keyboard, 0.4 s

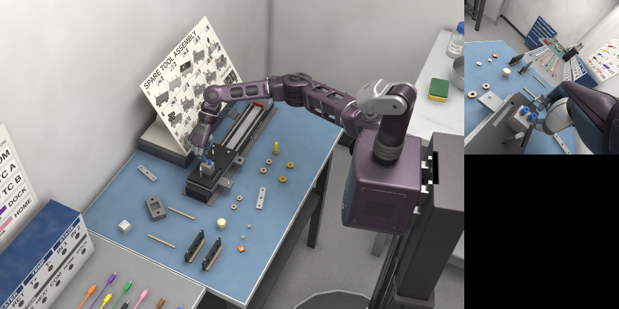R -114 1402 1223, -3 100 -7, -46 -8 -88, 8, tips 13 25 105, 13 54 105, 5 37 62, -8 34 55, -18 32 49. Base. Camera 2391, -1 75 66, 100 2 0

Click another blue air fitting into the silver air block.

> a1 r1 s3 i4 e1 l2 x7 thumb 0 5 0 index 0 -4 0
